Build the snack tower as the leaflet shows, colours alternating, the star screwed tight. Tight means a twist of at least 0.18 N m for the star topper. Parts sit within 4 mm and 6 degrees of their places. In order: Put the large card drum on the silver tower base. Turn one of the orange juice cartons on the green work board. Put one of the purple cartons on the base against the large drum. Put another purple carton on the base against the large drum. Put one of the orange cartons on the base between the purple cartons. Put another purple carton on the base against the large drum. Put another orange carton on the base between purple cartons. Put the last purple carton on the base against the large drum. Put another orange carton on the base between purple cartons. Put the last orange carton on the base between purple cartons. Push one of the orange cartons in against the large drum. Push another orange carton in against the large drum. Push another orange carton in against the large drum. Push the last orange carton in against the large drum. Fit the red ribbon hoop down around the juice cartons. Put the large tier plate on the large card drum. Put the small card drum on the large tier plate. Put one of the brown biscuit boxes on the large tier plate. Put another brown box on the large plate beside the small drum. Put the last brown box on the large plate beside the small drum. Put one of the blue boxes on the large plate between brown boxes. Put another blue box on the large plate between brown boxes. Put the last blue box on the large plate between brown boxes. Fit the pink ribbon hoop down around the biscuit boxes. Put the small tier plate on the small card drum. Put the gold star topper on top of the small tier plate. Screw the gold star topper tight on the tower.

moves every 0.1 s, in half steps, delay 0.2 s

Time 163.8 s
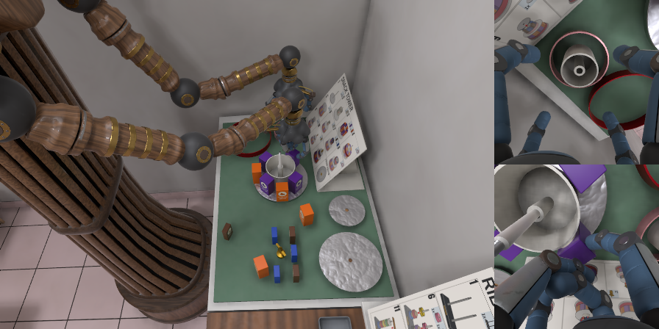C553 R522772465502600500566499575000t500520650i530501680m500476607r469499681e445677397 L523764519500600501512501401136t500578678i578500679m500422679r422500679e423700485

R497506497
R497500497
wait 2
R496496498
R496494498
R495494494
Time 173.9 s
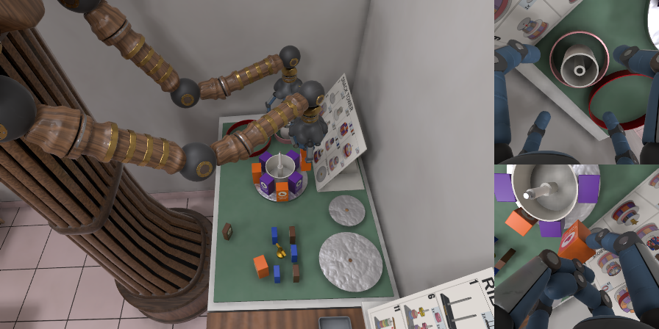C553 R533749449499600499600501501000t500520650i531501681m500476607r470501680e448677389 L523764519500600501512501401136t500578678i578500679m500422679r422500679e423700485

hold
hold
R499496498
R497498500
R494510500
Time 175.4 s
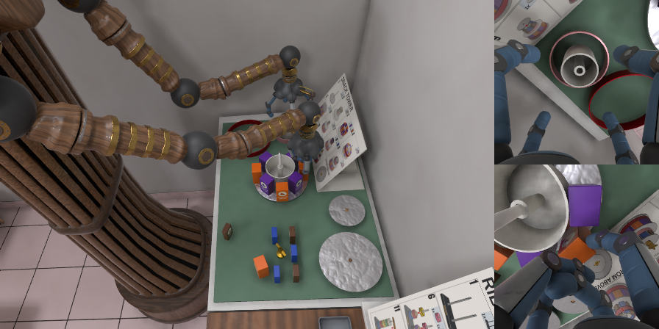C553 R532773450499600500600501498000t500521649i531501681m500476607r470501680e448675395 L523764519500600501512501401136t500578678i578500679m500422679r422500679e423700485

hold
hold
hold
Rt500508489i503500500r494500500
Ri506500501r492500500
Ri508500500r493500499
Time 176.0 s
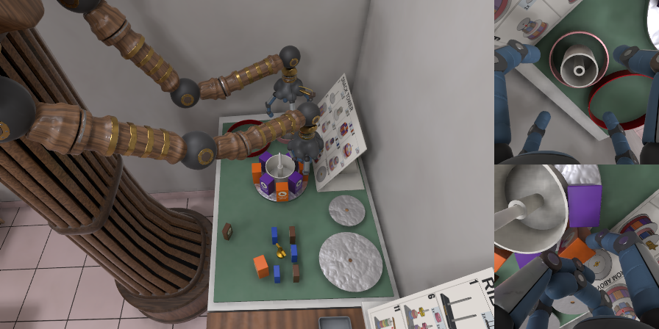C553 R533773450500600500600500498000t500520649i531501681m500476607r470501680e448675395 L523764519500600501512501401136t500578678i578500679m500422679r422500679e423700485

Ri506500500r494500499
Rt500507491i501500499r498499500
Ri499500498r500499500
Rt500507491
Rt500508491m500499506
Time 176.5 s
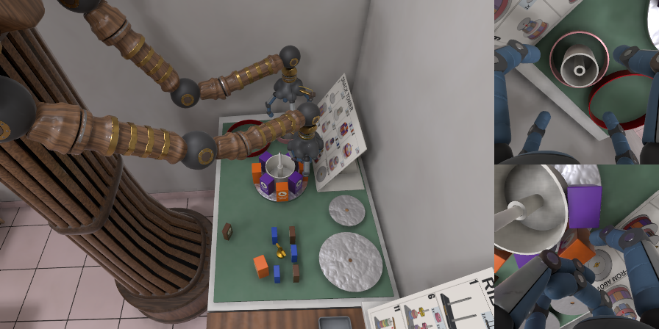C553 R532774451499600500600501498000t500520649i537501680m500475606r462500680e448675395 L523764519500600501512501401136t500578678i578500679m500422679r422500679e423700485

hold
R496498498t500508489
Ri501499500
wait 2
R497492497t500507491
R498482494t500507492
R496460493
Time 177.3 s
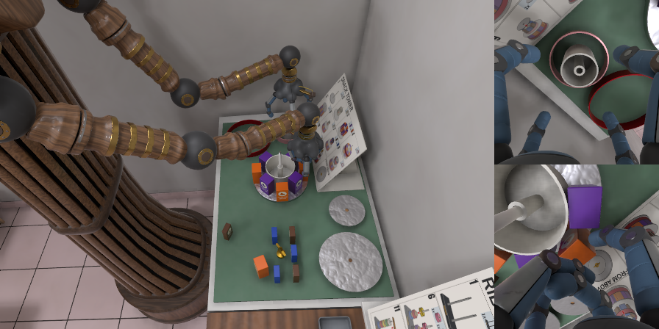C553 R532773451499600500600501498000t500521648i537500679m500475606r462500679e447675395 L523764519500600501512501401136t500578678i578500679m500422679r422500679e423700485

R492446485e500510473
R479454458500496500500
R462472424498492501500t500508489
R454486402498492501500
R449494390501490502500
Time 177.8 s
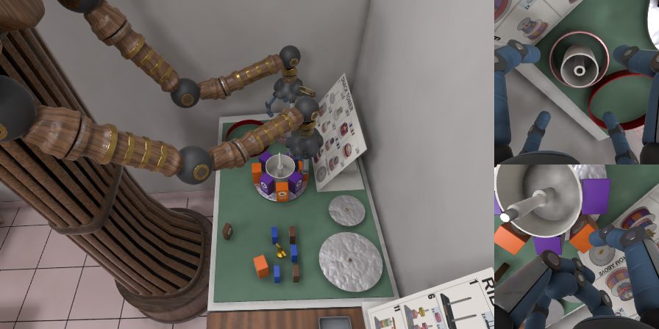C553 R528763441500600500600500501000t500521648i537500679m500476607r462500679e441685383 L523764519500600500512500401136t500578678i578500679m500422679r422500679e423700485

R445500386500488503500
R444504384498488501500t500507491
R444506384498488501500t500507492
R443506380497486503500
R443508380496486501500
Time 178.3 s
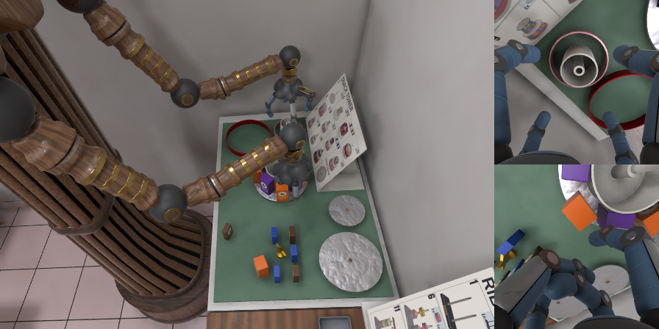C553 R514762411500600502599499512000t500520648i537500679m500475606r462500679e419701365 L523764519500600500512500401136t500578678i578500679m500422679r422500679e423700485

R443510380497486500500
R443512383498488501500t500508489
R444514387497488503500
R443514390497488503500
R442512391498488501500t500507491
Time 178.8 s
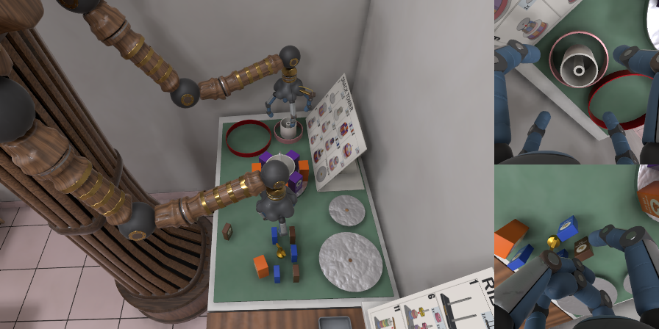C553 R499765379500600501597499525000t500521647i537500679m500476607r462500679e397709360 L523764518500600500512500401136t500578678i578500679m500422679r422500679e424699485

R446510401497490500500
R456508416496492501500t500507492
R470506439
R483506462498498501500
R490504480498498501500
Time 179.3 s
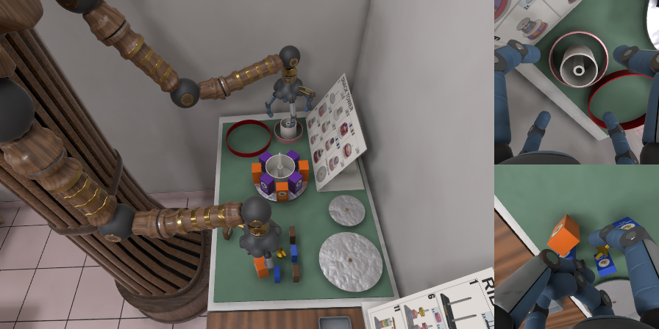C553 R487767355500600501595499532000t500520649i537500679m500475606r462500679e383712362 L523764518500600501512501401136t500578678i578500679m500422679r422500679e424699485

Rt500508489
hold
hold
Rt500507491
hold
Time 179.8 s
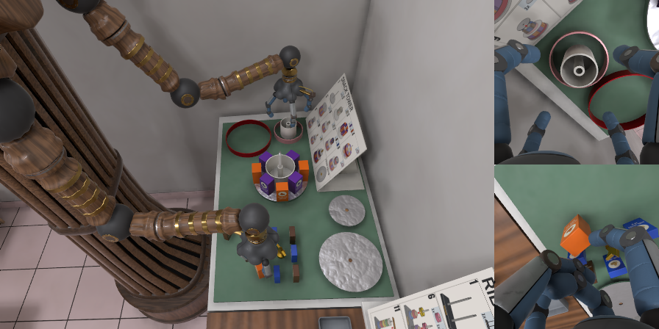C553 R486768352500600500594500533000t500521647i537500679m500476606r462500679e383712362 L523764518500600501512501401136t500578678i578500679m500422679r422500679e424699485

R500500500t500507492
R500502503
R498500501
hold
Rt500508490
Rt500508489
R497504500
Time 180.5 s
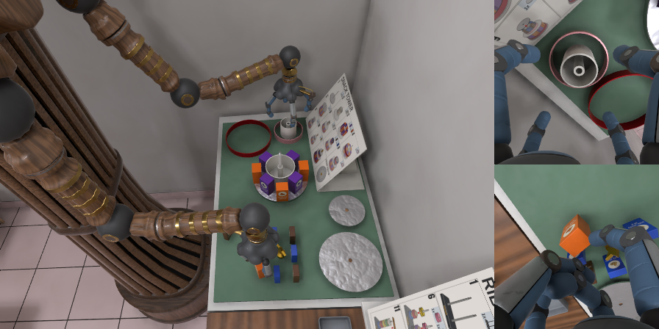C553 R486768352500600500594500533000t500521648i537500679m500476607r462500679e383712362 L523764518500600501512501401136t500578678i578500679m500422679r422500679e424699485

R498512501t500507490
R498522501t500507491
R500530500t500507492
R500528500
R497520500
R497512500
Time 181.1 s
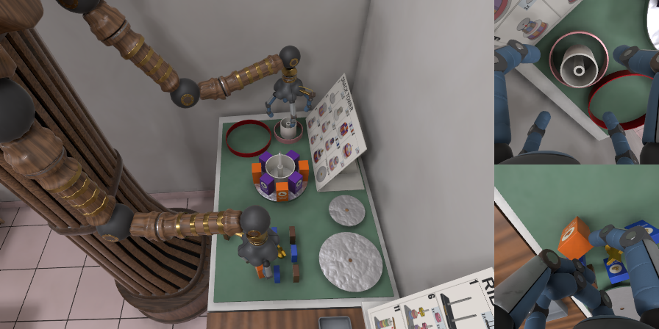C553 R486774352499600500594501533000t500520649i537500679m500475606r462500679e383712362 L523764518500600501512501401136t500578678i578500679m500422679r422500679e424699485

R497506500t500508490
R500502500t500508489
Rt500508490
hold
Rt500507491
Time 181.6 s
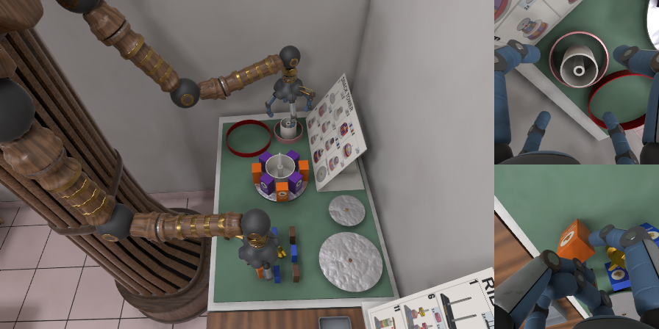C553 R486777353500600500594500533000t500521647i537500679m500476606r462500679e383712362 L523764518500600501512501401136t500578678i578500679m500422679r422500679e424699485

Rt500507492i497500500
Ri491500500m500499506r509500500
hold
Ri493500499r509500499
Rt500508489i492501498r507500498
Ri488501496r510499497
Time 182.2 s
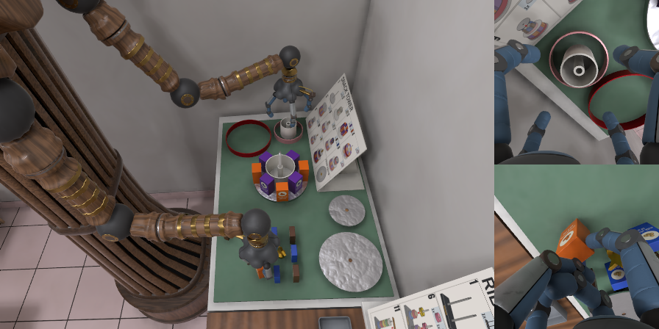C553 R487777353500600500594500533000t500521648i532500680m500476607r468500680e383712362 L523764518500600501512501401136t500578678i578500679m500422679r422500679e424699485

Ri487501496r512499496
Ri486501495r513499496
Rt500507491i485501493r514499494
Rt500507492i484500493r516499493
hold
hold
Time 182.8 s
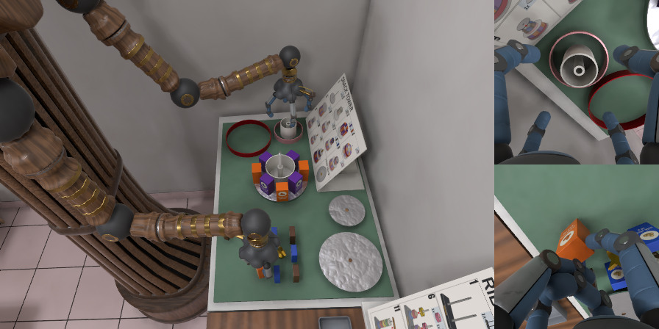C553 R487777353500600500594500533000t500521648i531501680m500475606r469500681e383712362 L523764518500600501512501401136t500578678i578500679m500422679r422500679e424699485

R497494500
R499486498
R499468498
R497450500
R497438500
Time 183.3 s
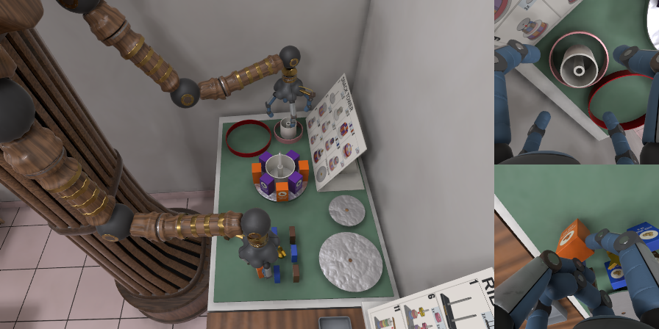C553 R487775352500600500594500533000t500521648i531500680m500476606r469499680e383712362 L523764518500600501512501401136t500578678i578500679m500422679r422500679e424699485

R499436498
R499450498
R499470498
R499486498
hold
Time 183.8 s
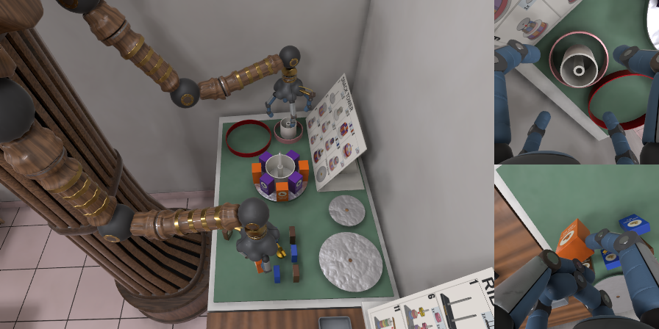C553 R486760352500600500594500533000t500520649i531500680m500475606r469499680e384712361 L523764518500600501512501401136t500578678i578500679m500422679r422500679e424699485

hold
hold
R500496516500498500500
R503496537500492500500
R508492567500484500500
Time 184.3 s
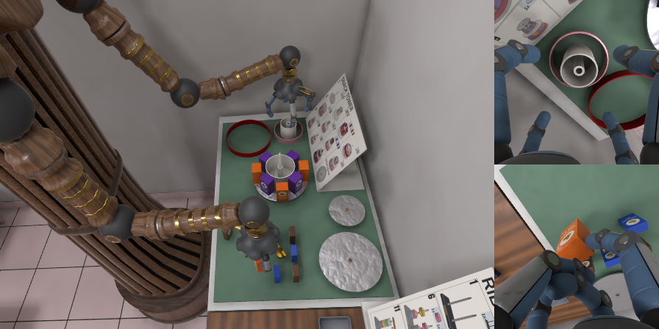C553 R487759353500600500594500534000t500521648i531500680m500476606r469499680e385712361 L523764518500600501512501401136t500578678i578500679m500422679r422500679e424699485

R509486593500478500500
R507480608500474500500
R502478615502470499500
R502474618502468499500
R499472618503466500500e541492498
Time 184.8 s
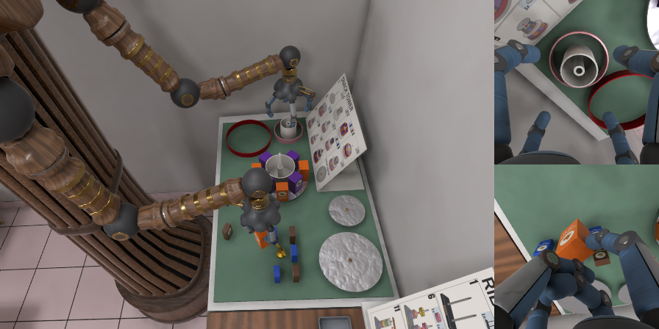C553 R489756379500600499585500553000t500521648i531500680m500476606r469499680e389711363 L523764518500600501512501401136t500578678i578500679m500422679r422500679e424699485

R497472615501464502500e546490497
R496472610500464500500e549488502
R500472612503464500500
R505474612503464500500
R508476615503464500500
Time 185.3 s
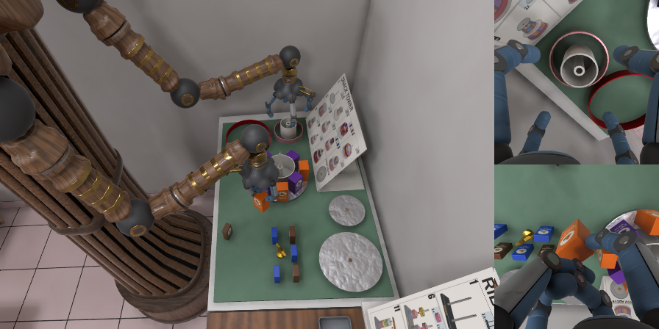C553 R489749411500600499562501578000t500521649i530500680m500476606r469499680e401708364 L523764518500600501512501401136t500578678i578500679m500422679r422500679e424700485

R509478620503464500500
R509488620503464500500
R512496617503466500500
R521496615504466499500
R530496610504468499500
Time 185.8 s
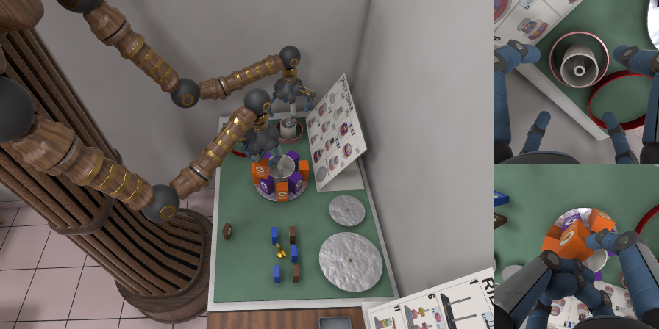C553 R492745444499600498532502595000t500521648i530500680m500476606r469499680e422700372 L523764519500600501512501401136t500578678i578500679m500422679r422500679e423700485

R540502600504470499500
R548510588504472499500
R551512567504478499500
R547510547504484499500
R534506529504490499500
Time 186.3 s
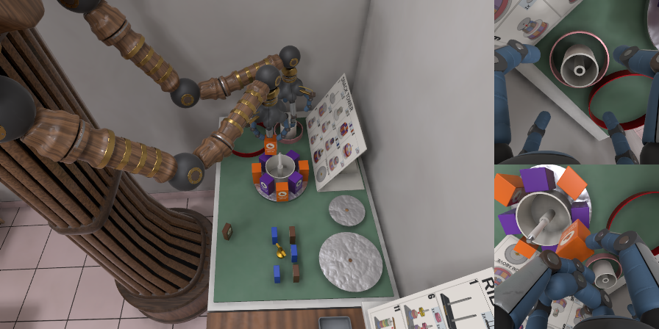C553 R503748471499600498505502600000t500521649i531500680m500476606r469499680e440684389 L523764519500600501512501401136t500578678i578500679m500422679r422500679e423700485

R520500514503494497500
R510496502
R503496497
hold
hold
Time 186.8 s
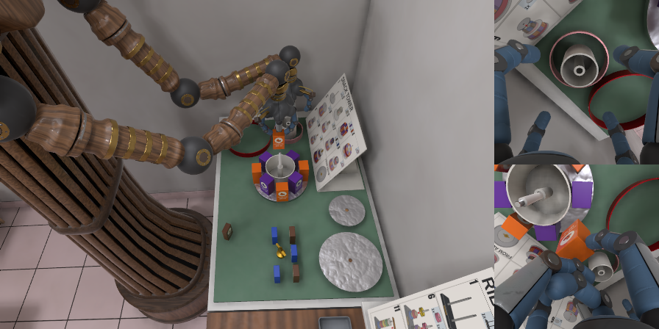C553 R509749476500600500500500600000t500521648i530500680m500476606r469499680e444679393 L523764519500600501512501401136t500578678i578500679m500422679r422500679e423700485

hold
hold
R497498497
R496498495
hold
hold
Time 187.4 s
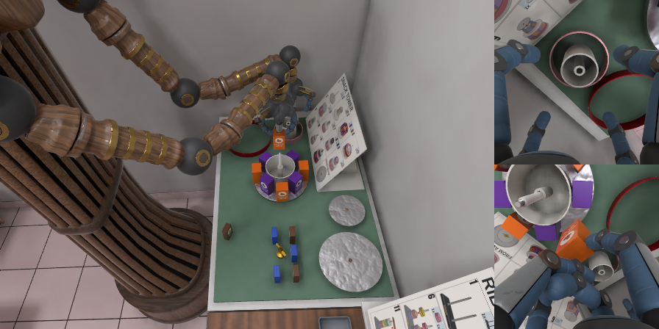C553 R509749475500600500500500600000t500520649i530500680m500476606r469499680e444680393 L523764519500600500512500401136t500578678i578500679m500422679r422500679e423700485

hold
R497512497
R496530498498498501500
R494554500497496500500
R497570500497496500500
R497574497
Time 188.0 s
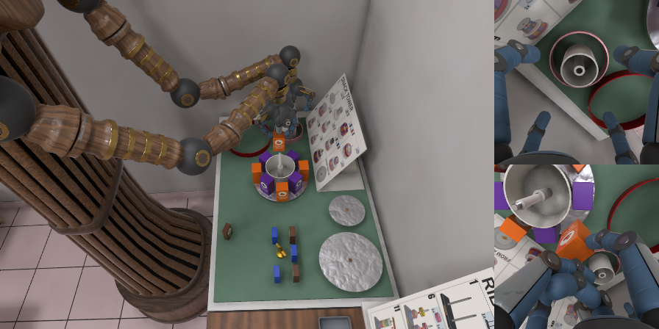C553 R509754475499600499499501600000t500521648i530500680m500476606r469499680e443680395 L523764519500600501512501401136t500578678i578500679m500422679r422500679e423700485

R500566497
R499548498
R497528500
R497514500500498497500
R496506498
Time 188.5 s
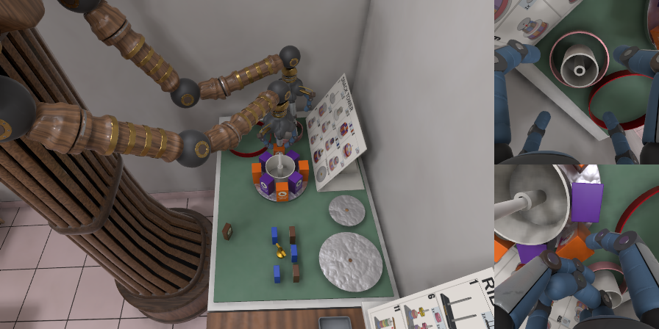C553 R509772475499600497497503600000t500521648i530500680m500476606r469499680e442678400 L523764519500600501512501401136t500578678i578500679m500422679r422500679e423700485

hold
hold
hold
Ri509500500r491500500
Ri507500499r493500499
Ri507500499r493500499
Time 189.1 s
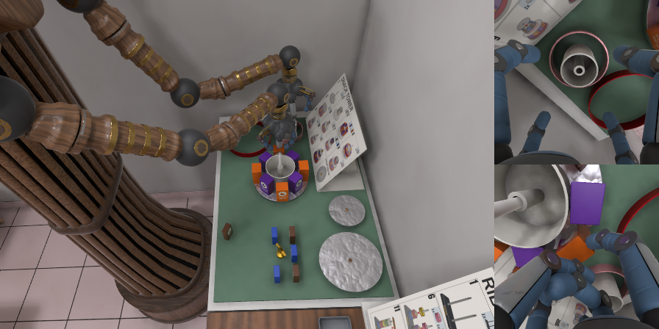C553 R509773476500600497496503600000t500521649i531501680m500476606r470499680e442678400 L523764519500600501512501401136t500578678i578500679m500422679r422500679e423700485

Ri505500500m500499506r495500500
R497498497t500507489i501500500r499501500
Ri499499500
Rt500507490
hold
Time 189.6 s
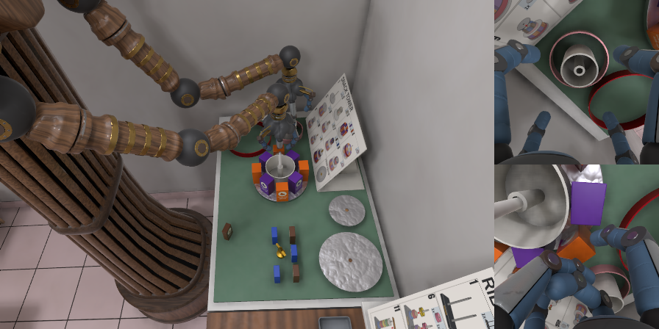C553 R509774476500600497496503600000t500521646i538500679m500476606r462500679e442678400 L523764519500600501512501401136t500578678i578500679m500422679r422500679e423700485

Rt500507492
Rt500507492
Rt500507492
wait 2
R496494498t500507490
R496488498t500507490
R499472498
R502454499t500507491
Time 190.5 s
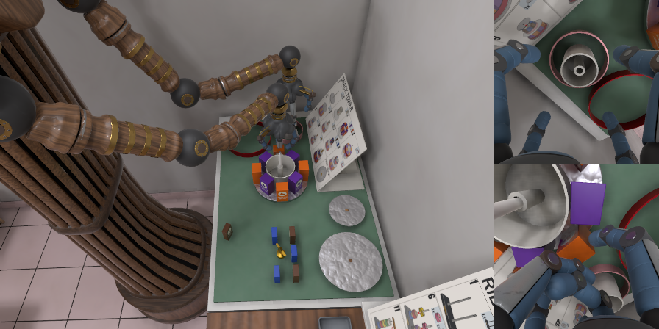C553 R509773476500600497497503600000t500521647i537500679m500476606r463500679e442679400 L523764519500600500512500401136t500578678i578500679m500422679r422500679e423700485

R507428502e522484492
R515406505t500507492e529472496
R529394509501500502500t500507492
R537392512
R547396517501500502500
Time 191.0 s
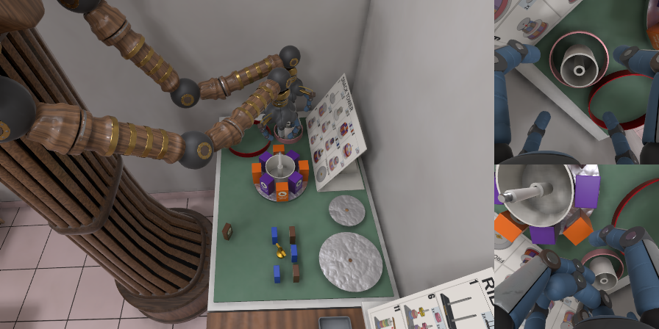C553 R513752477500600498496502600000t500520648i537500679m500475606r463500679e447675397 L523764519500600501512501401136t500578678i578500679m500422679r422500679e423700485

R553404520503498500500t500507490 L496496498
R557414519t500507490 L485488498502504496500
R558424518 L469480498503508492500
R550440515t500507491 L443468499505516485500
R539456514502500499500 L422460499507524478500
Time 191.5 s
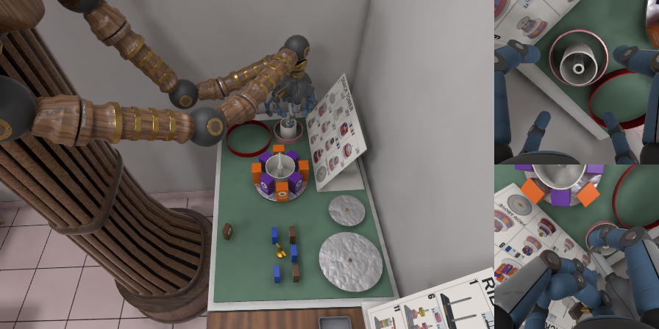C553 R528728483499600499496501600000t500521647i537500679m500476606r463500679e457657406 L520762519503600502509502400136t500578678i578500679m500422679r422500679e418702485

R526474509t500507492 L412460500510526475500
R517486504t500507492 L412464500513528475500
R511494501 L415466497516528476500
R507496499 L415468497516526476500
Rt500507490 L416470499517526477500
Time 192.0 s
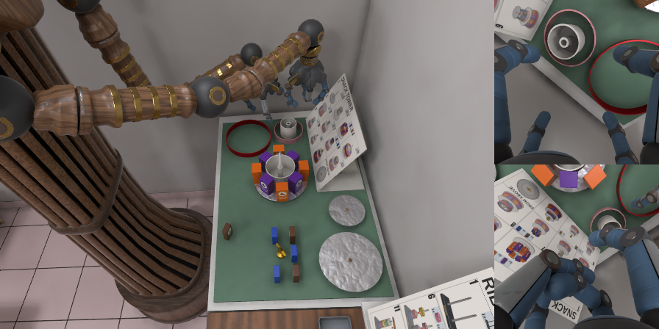C553 R536721486499600500495500600000t500521648i537500679m500476606r463500679e460644415 L498752519527596509486513402136t500578678i578500679m500422679r422500679e382712487

Rt500507490 L422472499517524480500e373494507
L431474497514520482500
Rt500507491 L448480498509514486500
L466488498506508492500
R497498497t500507492 L482494497505504496500
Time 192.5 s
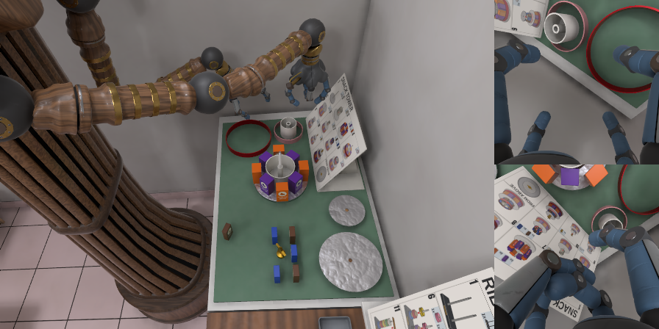C553 R537721486500600500496500600000t500521647i537500679m500476606r463500679e460643415 L480744519546587515471531409136t500578678i578500679m500422679r422500679e349710490

Rt500507492 L493498498
hold
hold
Rt500507490
Rt500507490
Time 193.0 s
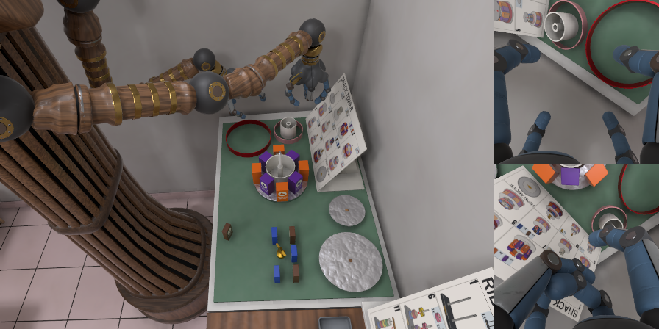C553 R537721486500600500496500600000t500521648i537500679m500476606r463500679e460643415 L478744519548586515470533410136t500578678i578500679m500422679r422500679e345709490

R495496497
R493496495t500507491 L497498497
hold
Rt500507492 L497498497
Rt500507492
hold
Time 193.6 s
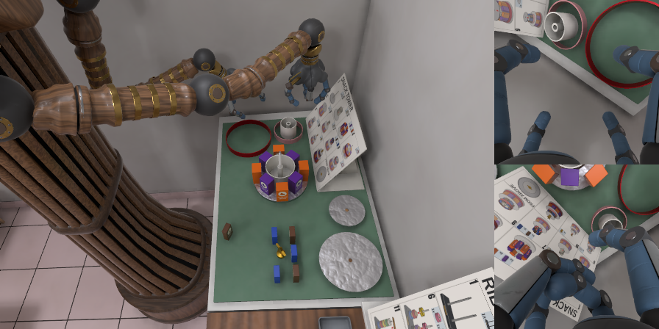C553 R536721486500600500495500600000t500521648i537500679m500475605r463500679e460644414 L478743519548586515470533410136t500578678i578500679m500422679r422500679e345709490

R495498497 L497500497
R495508497t500507490e501504504 L497510497e507512499
R496524495t500507490e501518504 L499524498e507530499
R497538497e501530507 L499538498e506540500
R497548497t500507491e498532510 L499548498e503542500
